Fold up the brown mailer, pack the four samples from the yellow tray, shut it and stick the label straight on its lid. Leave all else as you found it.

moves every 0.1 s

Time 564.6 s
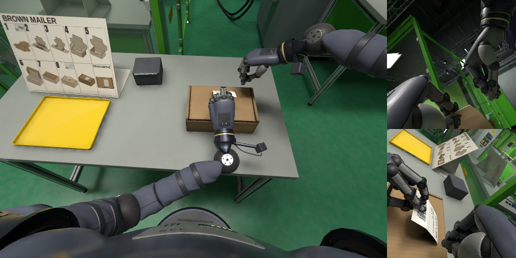C558 R547609368485599507411483542000t513550621i521549625m503549624r488551622l472553610e620550292 L528611354504534594510593466000t515459624i524449626m506447624r490457556l478458551e456631267

L499500502e498499504
L498501504499500499500e497498508
L498502503e496498509
L500504501499500500500
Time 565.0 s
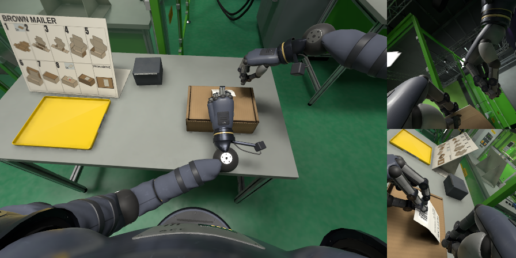C558 R547609368485599507411483542000t513550621i521549625m503549624r488551622l472553610e620550292 L528612355504535594511593465000t515459624i524449626m506447624r490457556l478458551e454631269

L500506498496500500500e499500500
L499508495493500500500
L499510494491500500500e500502495
L500510495491500500500e500501498
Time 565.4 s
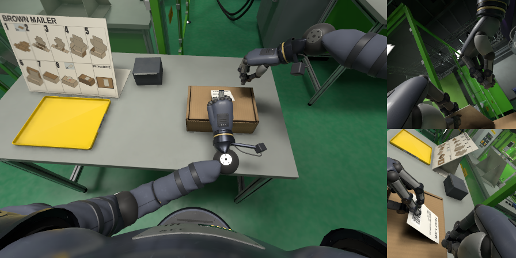C558 R547609368484599507411483542000t513550621i521549625m503549624r488551622l472553610e620550293 L528616353504545589511589455000t515459624i524449626m506447624r490457556l478458551e454631269

L500510497490500500500e499499502
L499510498489500500500
L500509499488500500500e500499504
L500508500489500500500e499497510
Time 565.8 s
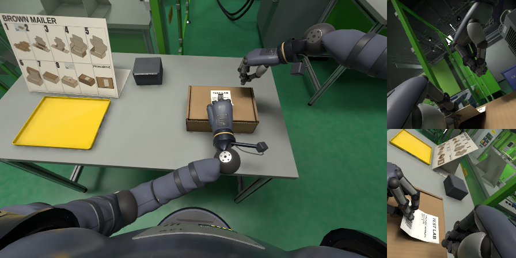C558 R547609368484599507411483542000t513550621i521549625m503549624r488551622l472553610e620550293 L528621352504559581511580441000t515459624i524449626m506447624r490457556l478458551e454631269

L500504500493500501500
hold
hold
hold
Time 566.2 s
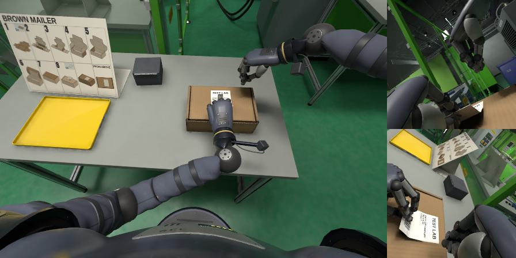C558 R547609368484599507411483542000t513550621i521549625m503549624r488551622l472553610e620550292 L528622352504562578511578438000t515459624i524449626m506447624r490457556l478458551e454630271

R494501501
R488504502500499499500
R482508503 L499500500
R478511503499499499500
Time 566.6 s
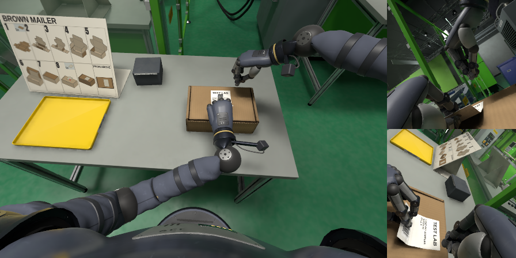C558 R541611369485599507410484541000t513550621i521549625m503549624r488551622l472553610e618551295 L528622352504562578511578438000t515459624i524449626m506447624r490457556l478458551e454630271

R477514503499499498500
R478516504500499498500
R479518503500499498500
R482519501499499498500
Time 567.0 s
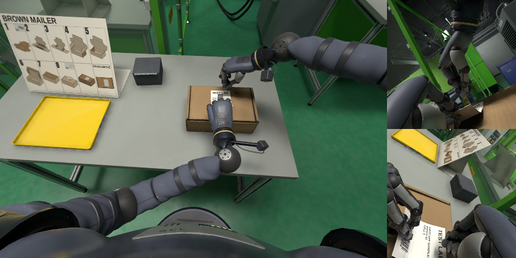C558 R532619370488599505409487539000t513550621i521549625m503549624r488551622l472553610e611553302 L528622352504562578511578438000t515459624i524449626m506447624r490457556l478458551e454630271

R487517500499499498500
R492512500500499498500
R496506500
hold
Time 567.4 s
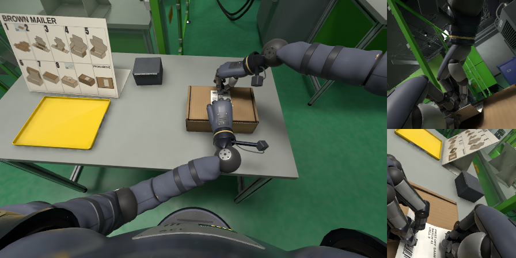C558 R529623370490599504408490538000t513550621i521549625m503549624r488551622l472553610e607555305 L528622352504562578511578438000t515459624i524449626m506447624r490457556l478458551e454630271

hold
hold
R500501500
R500502500
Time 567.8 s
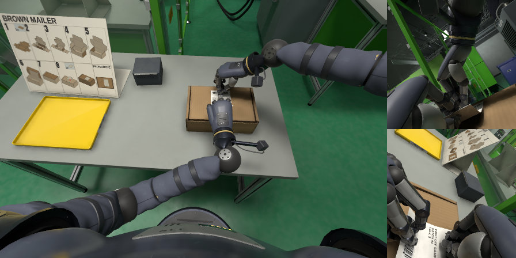C558 R529624370490599505408489538000t513550621i521549625m503549624r488551622l472553610e607555305 L528622352504562578511578438000t515459624i524449626m506447624r490457556l478458551e454630271

R500504500e498499502
R500504501
R500503501
R499502500
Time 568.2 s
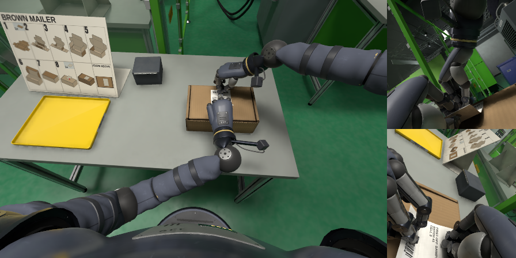C558 R529624370490599504408489538000t513550621i521549625m503549624r488551622l472553610e606555305 L528621352504562578511578438000t515459624i524449626m506447624r490457556l478458551e454630271

R499502499
R500502499 L500500500
R500503500
R500504500 Lt503488495i499507497m499504498
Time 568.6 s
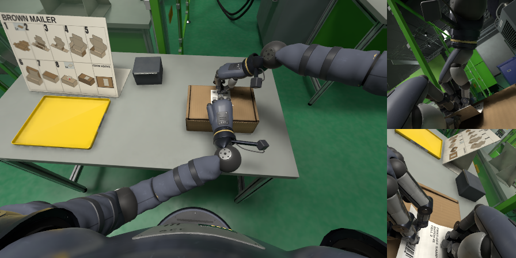C558 R529625371490599505408489538000t513550621i521549625m503549624r488551622l472553610e606555305 L528621352504562578511578438000t515459624i524449626m506447624r490457556l478458551e454630271

R501505500m502490495
R501506500
hold
R501507500
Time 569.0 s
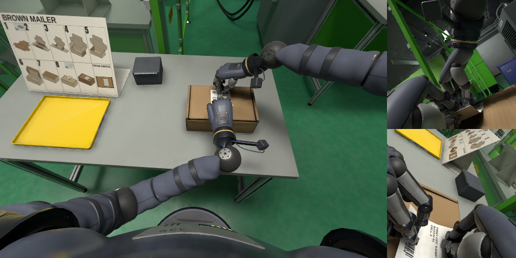C558 R529625371490599505408489538000t515549621i522550625m507549624r488551622l472553610e606555305 L528621352504562578511578438000t515459623i525449626m506447624r490457556l478458551e454630271

hold
R500501501500500500500
R500501500499500500500
R500501500 L500500501
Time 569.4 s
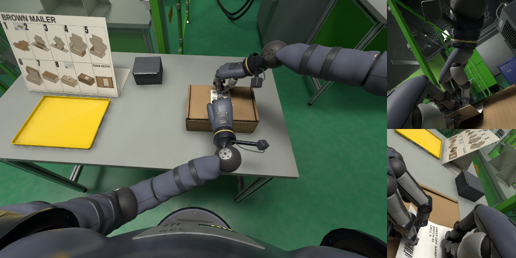C558 R529624371490599505408489538000t515549621i522550625m507550624r488551622l472553610e607555305 L528621352504562578511578438000t515459623i525449626m506447624r490457556l478458551e454630271

hold
hold
hold
hold
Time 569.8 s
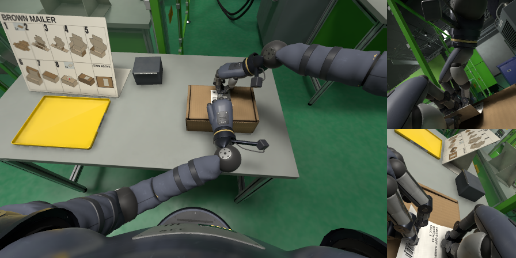C558 R529625371490599505408489538000t515549621i522550625m507550624r488551622l472553610e606555305 L528621352504562578511578438000t516459623i525449626m506446624r490457556l478458551e454630271

R500502499
R500504499
R500505500
R500506500
R500507500
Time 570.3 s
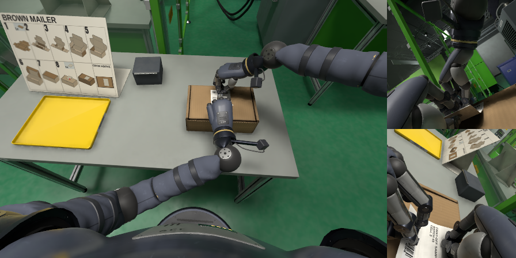C558 R529625371490599505408489538000t515549621i522550625m507549624r488551622l472553610e606556305 L528621352504562578511578438000t516459623i525449626m506446624r490457556l478458551e454630272

R500508500i497478488
R500508500499500499500
hold
hold
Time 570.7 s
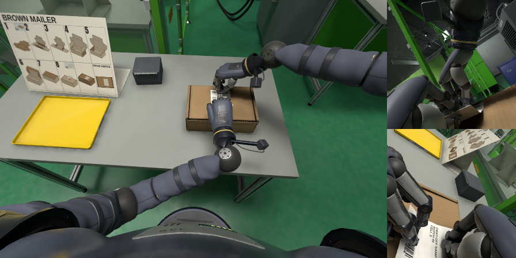C558 R529625371490599505408489539000t515549621i522550625m507549624r488551622l472553610e606556306 L528621352504562578511578438000t516459623i525449626m506446624r490457556l478458551e454630272

Lt502493497i498505498m500503499
L500499500t500498500i500501500m500501500
L500498500t500501500i500499500m500499500
L500498498t500502500i500497500m500497500
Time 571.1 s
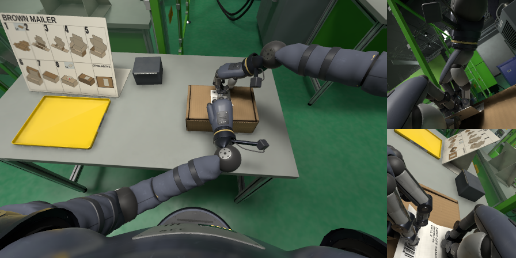C558 R529625371490599505408489539000t515549621i522550625m507549624r488551622l472553610e606556306 L528621352504562578511578438000t515460624i525449626m506446625r490457556l478458551e454630272

L500498495t500503500i501494501m500496500
L500498491t500505499i501492499m500494500r500500501l500500501
L500498487t500509500i501485500m500493501r500502503l500502504
L500498485t500511500m500494501r500503504l500501503
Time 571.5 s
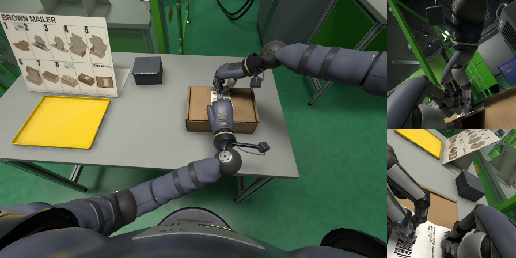C558 R528625371490599505408489538000t515549621i522550625m507549624r488551622l472553610e606556305 L527621349504562578511578438010t515466624i525443626m506440625r490457557l478458552e454631270

L500499484t499510500i499492500r500501504l500501504
R502507501 L500498484t499508499m501497500r500501503
R502508501 L500495483t499508499i499498500m501497500l501502504
L499491483t500508500i499497500m500496500r500500502
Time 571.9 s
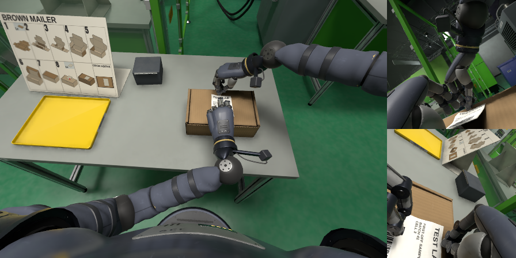C558 R528625371490599505408489538000t515549621i522550625m507549624r488551622l472553610e606556305 L527619343504562578510578438026t515476624i524435626m506435625r490460561l478460556e453632266

L494486483t500508500i499495500m500494500r500500502l501501503
L491484485t500506500r500500502
L493490491t500503500r500500502l500500502e496501498
Lr500500502
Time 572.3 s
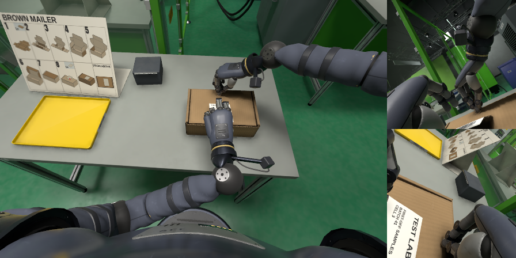C558 R528625371490599505408489538000t515549621i522550625m507550624r488551622l472553610e606556306 L524614336504562578511578438039t515484624i523430626m506430625r490460564l479461559e452633263

R502509500 Lt500498500r500500502
Lt501497500
Lt501496500
Lt500496501
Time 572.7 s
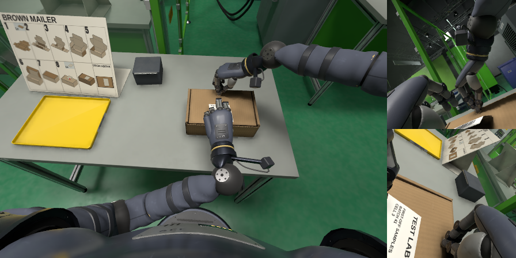C558 R528625371490599505408489538000t515549621i522550625m507550624r488551622l472553610e606556306 L524614336504562578511578438037t515482624i523430626m506429625r490460566l478461560e452633264

L500500502t500496501
L501501503
L501501503t500498500
hold
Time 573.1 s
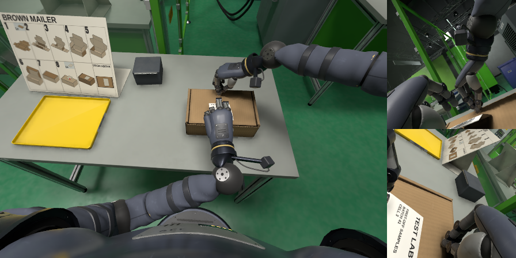C558 R528625371490599505408489538000t515549621i522550625m507550624r488551622l472553610e606556306 L524614337504562578511578438034t515478625i523430626m506429625r490460566l478461560e452633264

Lt500499500
hold
hold
R502503500 L500499502
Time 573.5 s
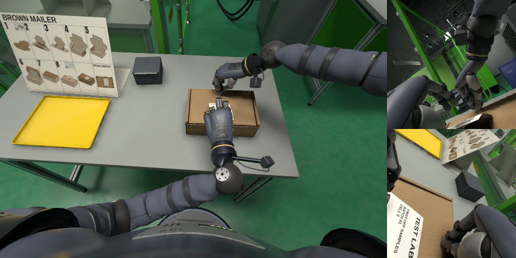C558 R528625371490599505408489538000t515549621i522550625m507550624r488551622l472553610e606556306 L524613337504562578511578438033t515477625i523430626m506429625r490460566l478461560e452633264

R502497500 L500497503
R501490500 L500496502t500501500
R502484499 L500495501
R509483493 L500494500
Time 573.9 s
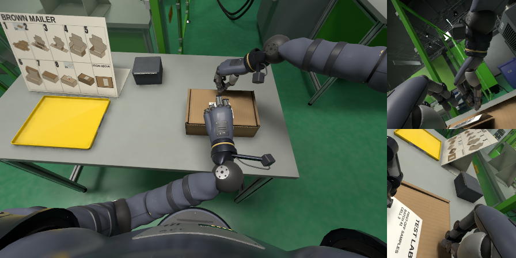C558 R529620370491599504408490538000t515549621i522550625m507550625r488551622l472553610e607553304 L524612337504562578511578438033t515478625i523430626m506429625r490460566l478461560e452633264

R516485488 L500495501t499501499
R517485488e517489486 L500496502e501499501
R515486490 L501497502
R508491494 L500498501
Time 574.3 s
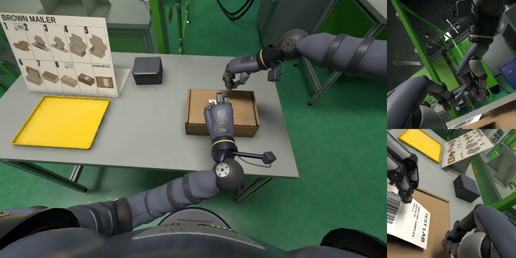C558 R536614365491599505408490539000t515549621i522550625m507550625r488551622l472553610e614549299 L524610338504562578511578438034t514479624i523430626m506429625r490460566l478461560e453632264

hold
hold
Lt500499501
hold
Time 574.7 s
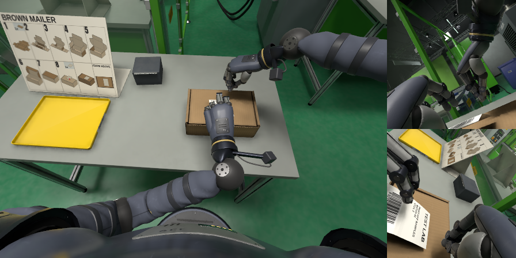C558 R536614365491599504408490538000t515549621i522550625m507550625r488551622l472553610e614549298 L524610338504562578511578438034t514478624i523430626m506429625r490460566l478461560e453632264

Lt501499501
L500500499
L499500498
hold
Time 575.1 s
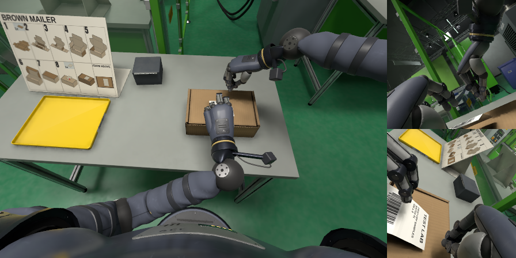C558 R536614365491599504408490538000t515549621i522550625m507550625r488551622l472553610e614549298 L524610337504562578511578438033t515478625i523430626m506429625r490460566l478461560e453632264

L500500499
hold
hold
Lt500501499
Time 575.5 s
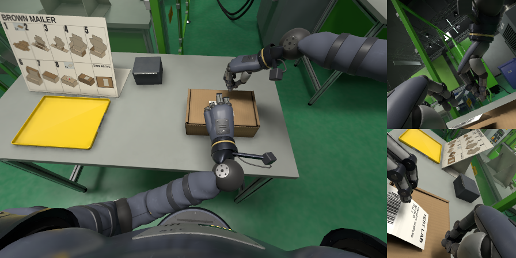C558 R536614365491599504408490538000t515549621i522550625m507550625r488551622l472553610e614549298 L524610337504562578511578438033t515478625i523430626m506429625r490460566l478461560e453632264

L500500502
L501499505
L503499509
L505499514e504496514
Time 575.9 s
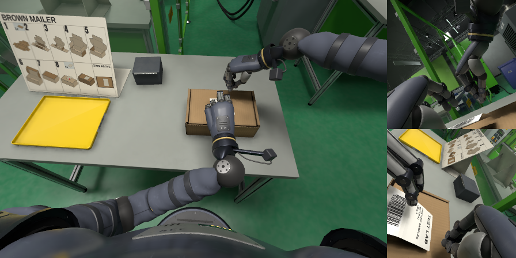C558 R536614365491599504408490538000t515549621i522550625m507550625r488551622l472553610e614549299 L525610340504562578511578438034t515479624i523430626m506429625r490460566l478461560e454632265

L506500516e501493523
L506501517e500492523
L503502515
L502503510t500499501
